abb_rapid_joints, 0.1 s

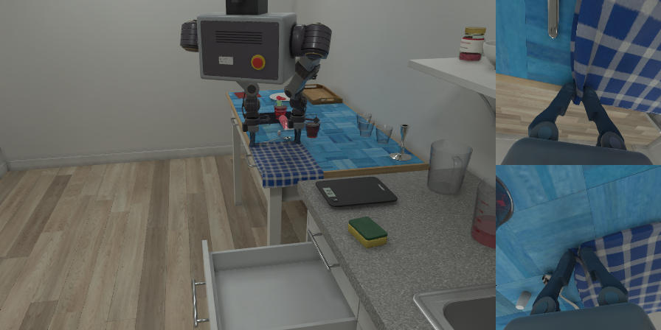R joints 64 -13 38 26 46 -24 31, 412 -82 866, -4 -2 -100, -87 -49 4, 8. L joints 71 9 50 78 45 8 -79, 307 99 865, -4 -2 -100, -87 -50 5, 9. Torso joints 688. Base. Camera -1337 -509 1546, 85 33 -41, 35 -94 -1
T_ROB_R: MoveAbsJ [64.3,-13.2,38.3,26.2,46.3,-24.3,30.9], vmax, fine, tool0;
T_ROB_R: g_MoveTo 8.3;
T_ROB_L: MoveAbsJ [71.0,9.4,50.4,78.5,44.6,8.0,-78.7], vmax, fine, tool0;
T_ROB_L: g_MoveTo 9.0;
Set_torso [687.9];
Set_base [0.0,0.0,0.0];

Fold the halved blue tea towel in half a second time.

T_ROB_R: MoveAbsJ [65.0,-11.5,40.5,29.7,47.2,-22.0,30.5], vmax, fine, tool0;
T_ROB_R: g_MoveTo 5.0;
T_ROB_L: MoveAbsJ [70.6,9.1,50.5,79.1,44.7,8.5,-78.1], vmax, fine, tool0;
T_ROB_L: g_MoveTo 5.7;
Set_base [0.1,0.0,0.0];
